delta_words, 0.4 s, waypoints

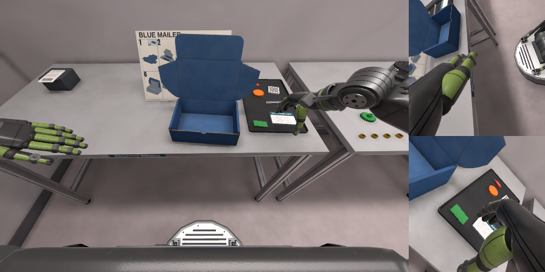R 288 375 362, 0 100 0, -22 0 98, 90, tips 15 -6 124, 21 99 125, 4 99 125, -13 100 122, -28 99 105. L -415 330 175, -13 99 -5, -93 -14 -34, 29, tips 55 -104 74, 27 -143 97, 4 -153 102, -17 -145 98, -40 -122 85. Base. Head 0 52. Camera 1314, 0 79 62, 100 0 0

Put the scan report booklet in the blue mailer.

R right 34 down 13 near 11 cw 12 close 1t500500500i500500500m500500500r500500500l500500500 L near 1 close 1i500500500m499501501r500500500 B502500499
